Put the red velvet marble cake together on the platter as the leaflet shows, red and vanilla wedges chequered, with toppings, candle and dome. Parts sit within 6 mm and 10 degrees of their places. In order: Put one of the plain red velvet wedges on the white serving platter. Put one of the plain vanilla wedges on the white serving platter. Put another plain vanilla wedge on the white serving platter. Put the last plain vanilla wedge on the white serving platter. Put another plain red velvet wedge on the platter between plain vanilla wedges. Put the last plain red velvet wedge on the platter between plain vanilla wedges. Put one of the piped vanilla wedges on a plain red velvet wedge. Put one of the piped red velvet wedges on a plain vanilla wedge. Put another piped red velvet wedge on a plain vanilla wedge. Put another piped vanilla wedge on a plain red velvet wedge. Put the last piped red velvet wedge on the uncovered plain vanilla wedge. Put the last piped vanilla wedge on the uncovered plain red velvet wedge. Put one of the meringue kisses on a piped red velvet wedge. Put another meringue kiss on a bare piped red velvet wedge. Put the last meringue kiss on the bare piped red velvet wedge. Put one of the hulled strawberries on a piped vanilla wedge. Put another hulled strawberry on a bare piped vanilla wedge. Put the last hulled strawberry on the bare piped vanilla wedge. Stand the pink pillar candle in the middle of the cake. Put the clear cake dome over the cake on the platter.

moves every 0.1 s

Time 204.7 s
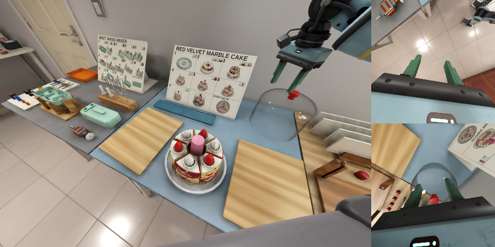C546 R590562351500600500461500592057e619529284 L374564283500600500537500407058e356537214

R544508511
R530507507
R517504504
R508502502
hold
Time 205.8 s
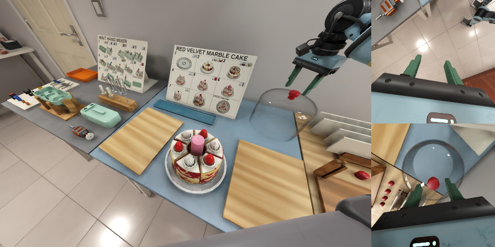C546 R607567354500600500461500592057e622531282 L374564283500600500537500407058e356537214

R503524501
R500519500
R500512500
R500505500
hold
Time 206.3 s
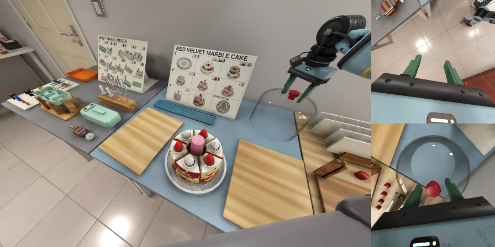C546 R607576355500600500461500592057e623535281 L374564283500600500537500407058e356537214

hold
hold
hold
R500500500500500500464
hold
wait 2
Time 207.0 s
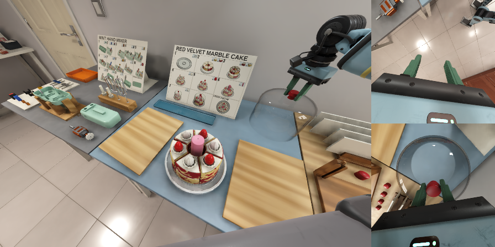C546 R607576355500600500461500592033e623535281 L374564283500600500537500407058e356537214

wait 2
R500493500
R499481500500500501500
R499464500
R499449500
R497442500
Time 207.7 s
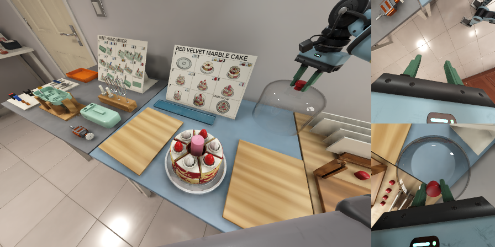C546 R607562355499600500461500592033e620529283 L374563283500600500537500407058e356537214

R494443499500499500500
R486454498500497500500e483476505
R472468496501495500500e488478501
R458481492500493500500e491484500
R448489489500491500500
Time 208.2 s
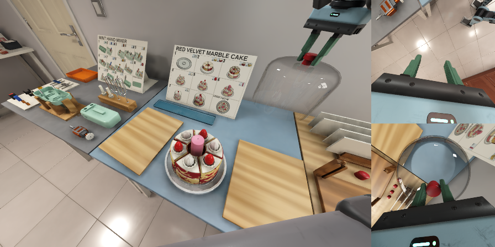C546 R598541353499600500456499590033e612518285 L374564283500600500537500407058e356537214

R443492487500490500500
R441493484500489500500
R442494481500489500500
R442494478500488500500
R444494476500489500500e484491506
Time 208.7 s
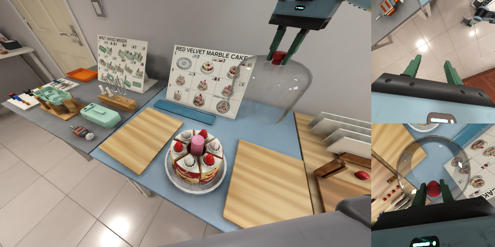C546 R564537344500600500437500578033e606515289 L374564283500600500537500407058e356537214

R445493474500489501500e482490507
R446493471499489501500e481492507
R447494469500489500500e478490507
R448495467500489500500e478490506
R450497465500489500500e476490506
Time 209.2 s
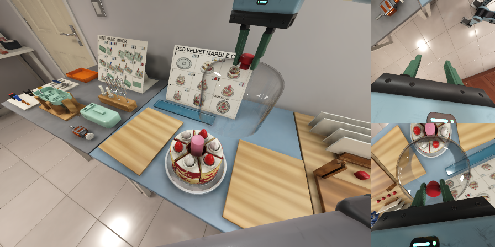C546 R535535328499600500423500563033e595510292 L374564283500600500537500407058e356537214

R453502464500489500500e478493505
R454507462500489500500e477495506
R460512464499491501500e479498506
R468518470499492501500e484502506
R479518479500494500500e488503505
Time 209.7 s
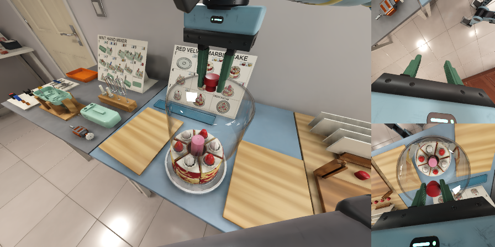C546 R512540309499600499412500548033e584508295 L374564283500600500537500407058e356537214

R487512487500497500500e493502503
R494506494
R498501498
hold
R500499500
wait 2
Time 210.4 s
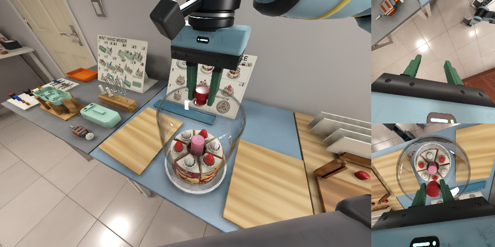C546 R508544306499600499411500546033e582509296 L374564283500600500537500407058e356537214

R502509501
R503521501
R502531501
R501535501
R500538500
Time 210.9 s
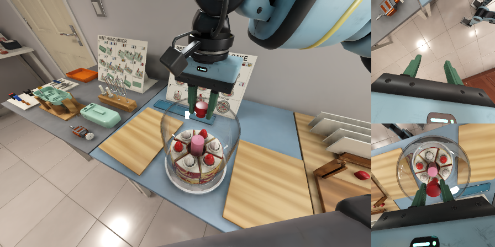C546 R509554306499600499411499546033e584515298 L374563283500600500537500407058e356537214

R500535500
R500528500
R500519500
R500510499
R500506499
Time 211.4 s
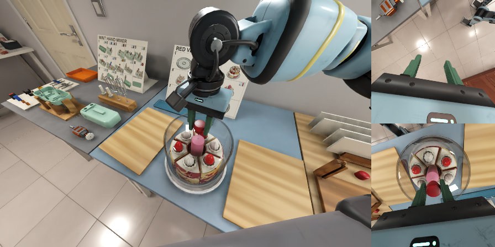C546 R509570306499600499411500546033e585522300 L374564283500600500537500407058e356537214

hold
hold
hold
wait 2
R500497498
R501495497
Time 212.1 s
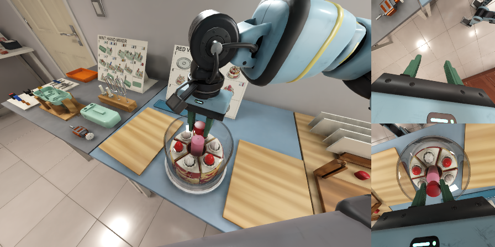C546 R509570305499600499411500546033e586522300 L374564283500600500537500407058e356537214

R500498497
R500502499
R500503500
hold
hold
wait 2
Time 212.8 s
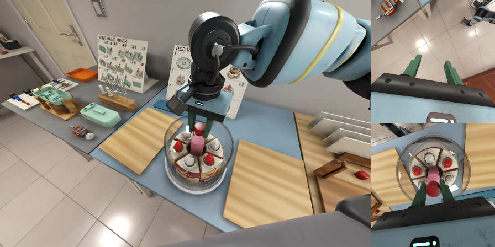C546 R509571305499600499411500546033e586522300 L374564283500600500537500407058e356537214

R500502500
R500504500
R500503499
hold
hold
R500499500
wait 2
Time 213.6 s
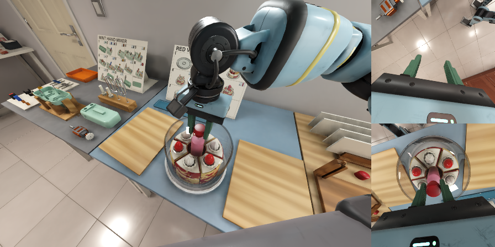C546 R509572305499600499411500546033e586523301 L374564283500600500537500407058e356537214

R500500500e500497499
Re500497499
hold
R500500500
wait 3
R500501500500500500525
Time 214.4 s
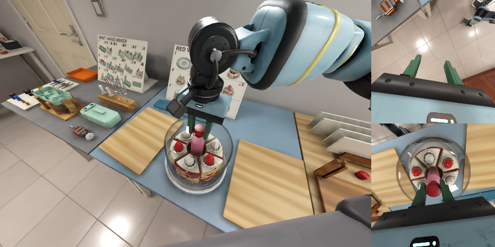C546 R509572305499600499411500546033e586522300 L374563283500600500537500407058e356537214

hold
hold
hold
R500496499
R500487500
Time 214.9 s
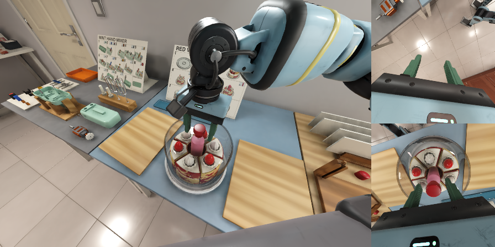C546 R509572305499600499411500546058e586522300 L374563283500600500537500407058e356537214

R502479500
R504473500501500499500
R509472499
R516477497
R531483496
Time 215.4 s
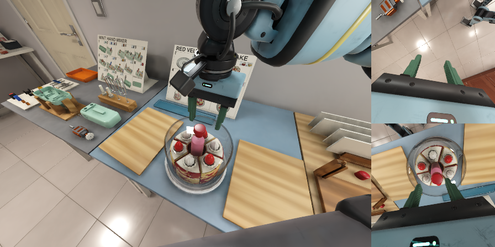C546 R513559304500600500411500546058e589516298 L374563283500600500537500407058e356537214

R549488494
R557491492e552504476
R556495492e549506473
R543497494
R526499496
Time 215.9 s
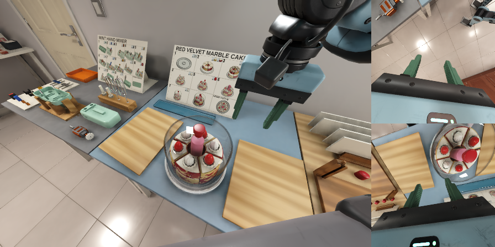C546 R540555300500600500411500546058e612519286 L374563283500600500537500407058e356537214

R512499498
hold
R501500500
hold
hold
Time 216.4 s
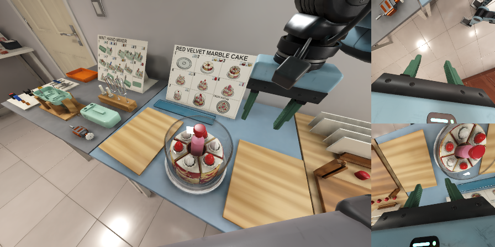C546 R543555300500600500411500546058e615520284 L374563283500600500537500407058e356537214

hold
hold
hold
hold
hold
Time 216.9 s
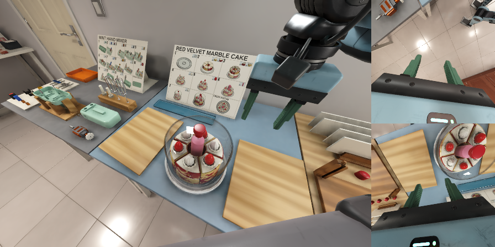C546 R543555300500600500411500546058e615520284 L374563283500600500537500407058e356537214

done
